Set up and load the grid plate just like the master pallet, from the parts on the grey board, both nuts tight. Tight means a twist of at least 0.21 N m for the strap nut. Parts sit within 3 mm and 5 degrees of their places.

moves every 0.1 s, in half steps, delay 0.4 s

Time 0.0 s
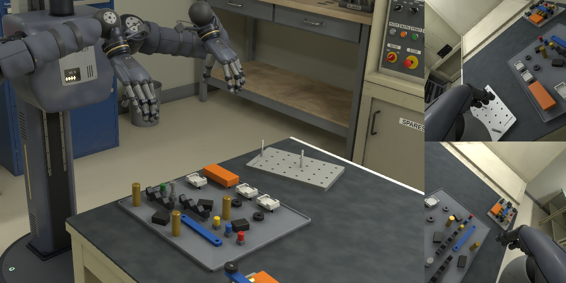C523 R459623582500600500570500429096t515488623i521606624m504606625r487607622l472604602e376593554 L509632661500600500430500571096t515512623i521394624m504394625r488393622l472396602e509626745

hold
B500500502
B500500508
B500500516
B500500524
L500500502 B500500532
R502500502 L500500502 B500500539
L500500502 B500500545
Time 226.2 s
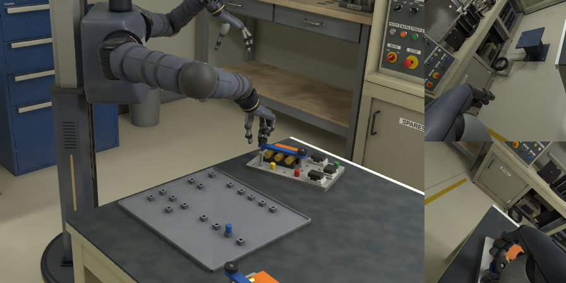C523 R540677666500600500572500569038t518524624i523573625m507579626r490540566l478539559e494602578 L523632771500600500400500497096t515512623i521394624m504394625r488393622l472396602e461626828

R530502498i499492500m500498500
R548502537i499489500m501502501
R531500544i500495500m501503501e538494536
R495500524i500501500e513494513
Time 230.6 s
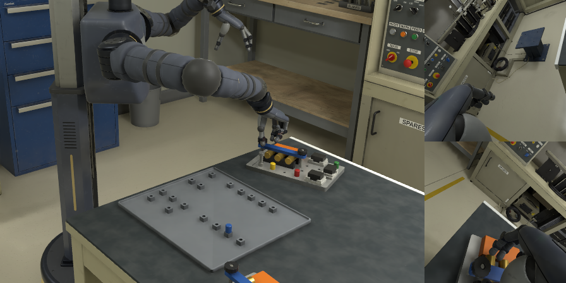C523 R551677665499600500572501569037t515521624i523573625m506573625r490540566l478539559e498601582 L523632771500600500400500497096t515512623i521394624m504394625r488393622l472396602e461625828

R484498533t508507501
R470498504t507510500
R454500463t504510499
R469500456t499501499
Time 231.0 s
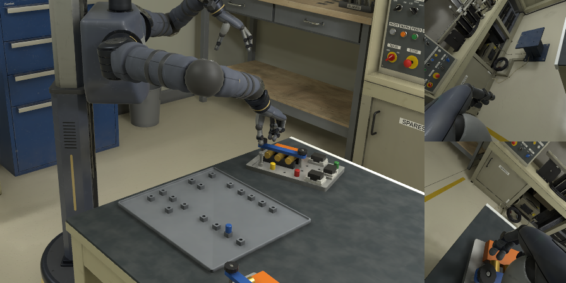C523 R548677668499600499572501569043t510515624i523573625m506573625r490540566l478539559e499602583 L523632770500600500400500497096t515512623i521394624m504394625r488393622l472396602e461625828

R503498474t497498500
R523502481
R525502479m499490499
R518502469m499491499
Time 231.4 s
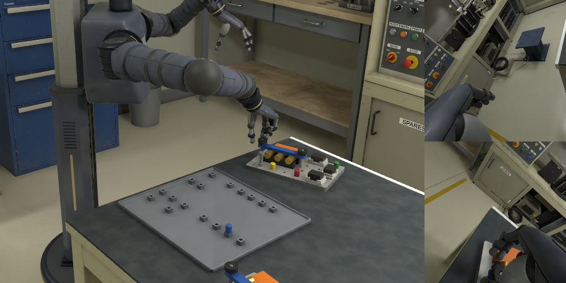C523 R541677668499600499572501569035t518523625i523573625m506573625r490540566l478539559e496602580 L523632771500600500400500497096t515512623i521394624m504394625r488393622l472396602e461625828

R514502465m500493499 L500498496
R528502494i499493499m500498499
R546504535i499490499m500502500e544492542 L500500500
R531500544m500503501
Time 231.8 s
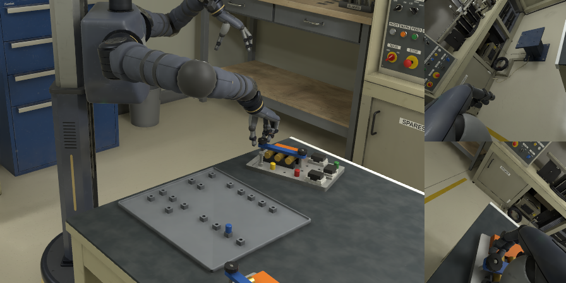C523 R544677664499600500572500570040t515521625i524576626m506576626r490540566l478539559e494601578 L523632771500600500400500497096t515512623i521394624m504394625r488393622l472396602e461625828

R498498528i500500501m500503501
R479498517i500502500
R475498519
R480498529t507504500
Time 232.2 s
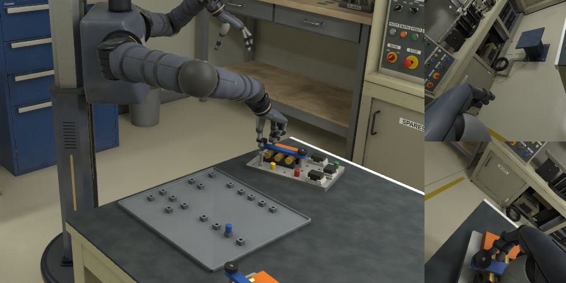C523 R550677663499600500572500569036t515521625i524573625m506571625r490540566l478539559e497601581 L523632770500600500400500497096t515512623i521394624m504394625r488393622l472396602e461626828

R484498535t508506500
R470498506t507509499
R454500463t503509499
R469500454t499502500
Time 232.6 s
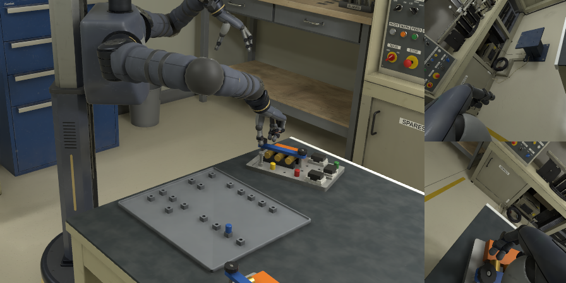C523 R548677667499600499572501569042t510516625i524573625m506573626r490540566l478539559e499601583 L523632770500600500400500497096t515512623i521394624m504394625r488393622l472396602e461626828

R503498474t498498500e485492487
R521502481t497497500m499492498e498490500
R525504479m499490497
R518502469m499490497
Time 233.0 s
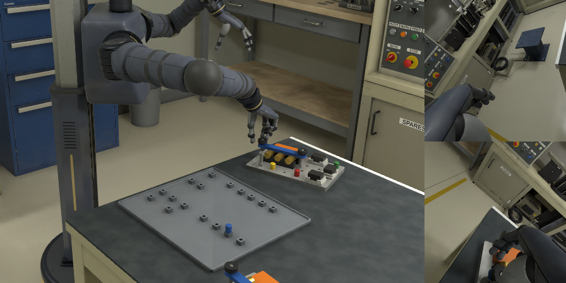C523 R541677668499600499572501569036t518522624i524574625m506574626r490540566l478539559e496602580 L523632771500600500400500497096t515512623i521394624m504394625r488393622l472396602e461626828

R514500465i499497500
R530502496i499492500m500497500
R548504537i499489499m500502501
R531502544m500503501
